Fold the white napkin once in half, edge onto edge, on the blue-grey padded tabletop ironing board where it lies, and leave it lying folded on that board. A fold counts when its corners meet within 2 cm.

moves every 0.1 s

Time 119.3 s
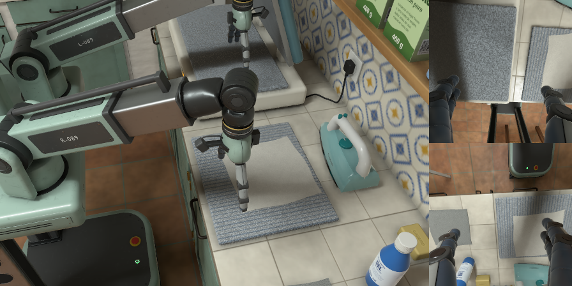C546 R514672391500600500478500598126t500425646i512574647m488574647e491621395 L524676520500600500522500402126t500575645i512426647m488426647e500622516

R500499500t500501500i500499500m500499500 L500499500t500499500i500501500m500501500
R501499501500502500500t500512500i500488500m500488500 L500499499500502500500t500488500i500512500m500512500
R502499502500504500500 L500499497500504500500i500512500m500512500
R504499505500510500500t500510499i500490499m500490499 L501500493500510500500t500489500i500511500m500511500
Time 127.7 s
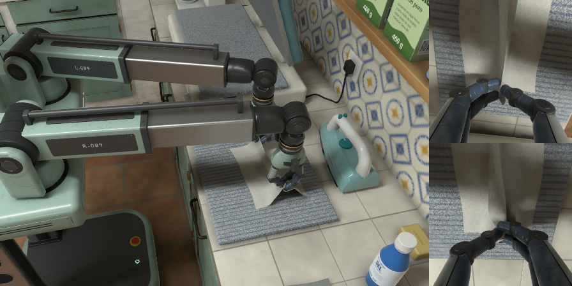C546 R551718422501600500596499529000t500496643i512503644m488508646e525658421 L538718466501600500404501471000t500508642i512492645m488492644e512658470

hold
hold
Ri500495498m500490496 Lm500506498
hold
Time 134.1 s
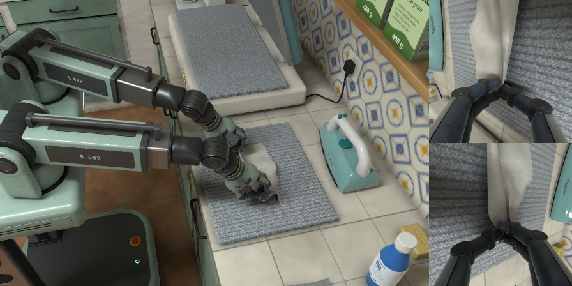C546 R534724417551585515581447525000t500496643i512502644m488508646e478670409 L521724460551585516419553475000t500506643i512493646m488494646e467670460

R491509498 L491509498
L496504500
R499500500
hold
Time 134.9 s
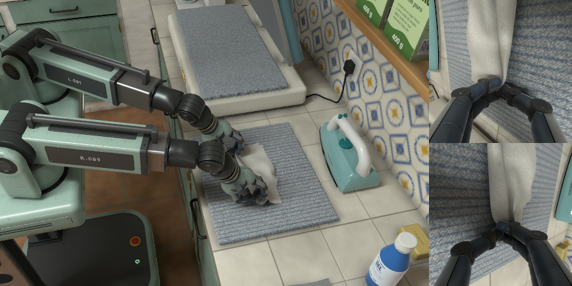C546 R532726416551585515581447525000t500496643i512502644m488508646e476671409 L519726460551585516419553475000t500506643i512493646m488494646e465672460

hold
hold
hold
hold
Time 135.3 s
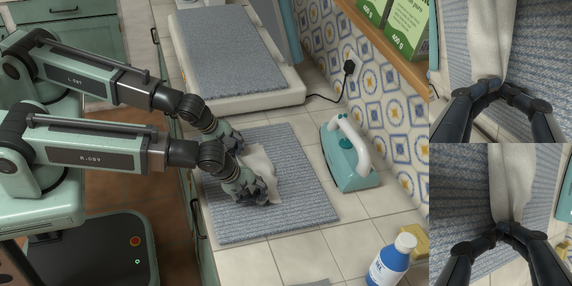C546 R532726416551585515581447525000t500496643i512502644m488508646e476671409 L519726460551585516419553475000t500506643i512493646m488494646e465672460

hold
hold
hold
hold
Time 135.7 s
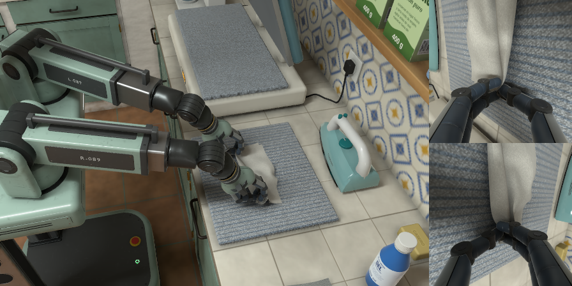C546 R532726416551585515581447525000t500496643i512502644m488508646e476671409 L519726460551585516419553475000t500506643i512493646m488494646e465672460

hold
hold
hold
hold
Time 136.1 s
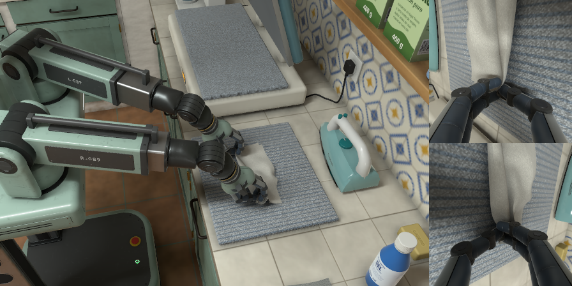C546 R532726416551585515581447525000t500496643i512502644m488508646e476671409 L519726460551585516419553475000t500506643i512493646m488494646e465672460

hold
hold
hold
hold
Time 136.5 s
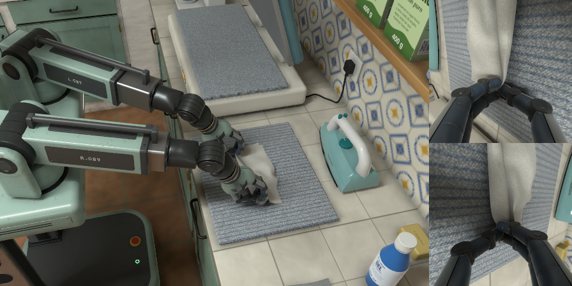C546 R532726416551585515581447525000t500496643i512502644m488508646e476671409 L519726460551585516419553475000t500506643i512493646m488494646e465672460

hold
hold
hold
hold
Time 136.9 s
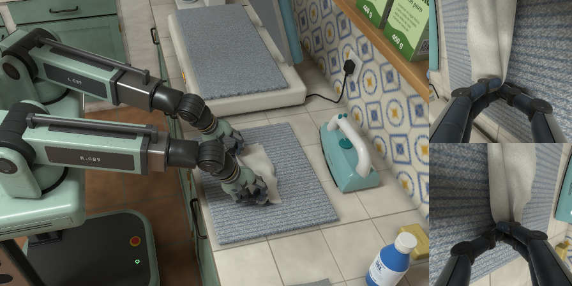C546 R532726416551585515581447525000t500496643i512502644m488508646e476671409 L519726460551585516419553475000t500506643i512493646m488494646e465672460

hold
hold
hold
hold
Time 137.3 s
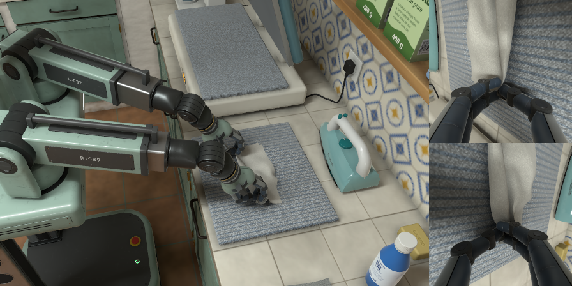C546 R532726416551585515581447525000t500496643i512502644m488508646e476671409 L519726460551585516419553475000t500506643i512493646m488494646e465672460

hold
hold
hold
hold
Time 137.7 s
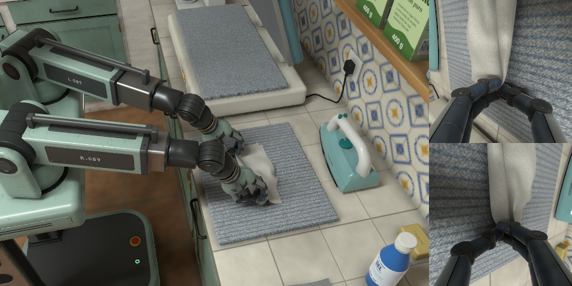C546 R532726416551585515581447525000t500496643i512502644m488508646e476671409 L519726460551585516419553475000t500506643i512493646m488494646e465672460

hold
hold
hold
hold
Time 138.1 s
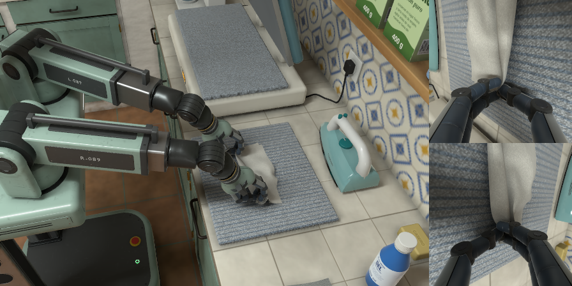C546 R532726416551585515581447525000t500496643i512502644m488508646e476671409 L519726460551585516419553475000t500506643i512493646m488494646e465672460

hold
hold
hold
hold
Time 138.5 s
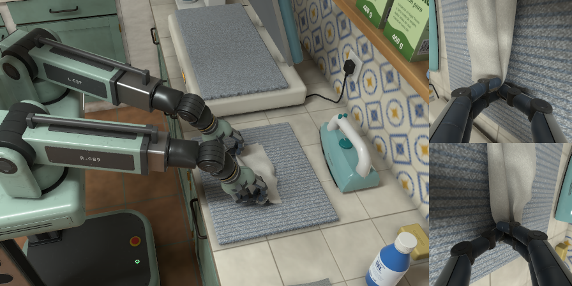C546 R532726416551585515581447525000t500496643i512502644m488508646e476671409 L519726460551585516419553475000t500506643i512493646m488494646e465672460

hold
hold
hold
hold
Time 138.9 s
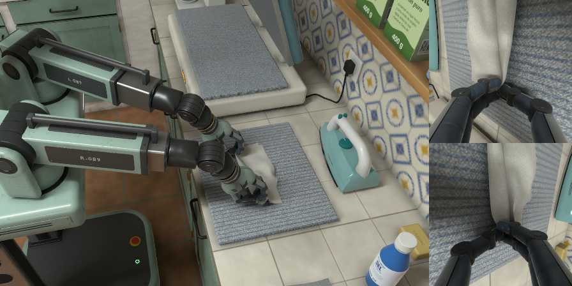C546 R532726416551585515581447525000t500496643i512502644m488508646e476671409 L519726460551585516419553475000t500506643i512493646m488494646e465672460

hold
hold
hold
hold
